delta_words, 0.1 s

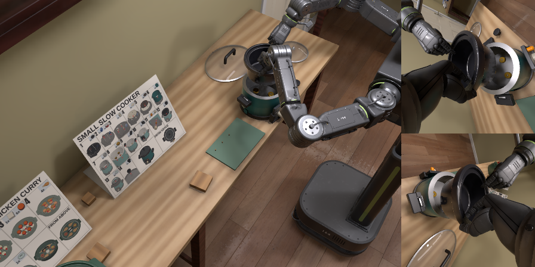R 301 1137 1317, -33 90 29, -43 13 -89, 8, tips 13 25 104, 13 53 105, 6 38 52, -8 35 47, -18 35 43. L 239 1138 1166, -44 90 4, -32 -12 -94, 8, tips 13 -25 104, 13 -53 105, 5 -38 53, -9 -36 47, -18 -35 43. Base. Camera 1399, 0 80 60, 100 0 0

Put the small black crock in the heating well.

R down 15 near 21 ccw 2 close 8t503529487i506472486m500500500r500500500l500500500 L right 7 down 14 near 24 tipnear 1 ccw 2 close 8t502472488i506527487r500501501l500500500 B500500500
